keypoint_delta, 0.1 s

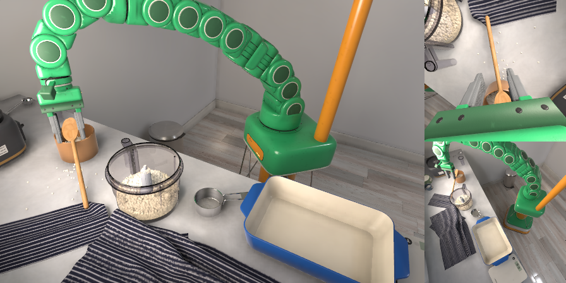R -352 428 631, 11 97 -21, -91 1 -41, 45. Camera 555, 3 56 83, 100 -5 0

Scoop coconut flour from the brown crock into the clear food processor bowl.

R510503476489506535481506530
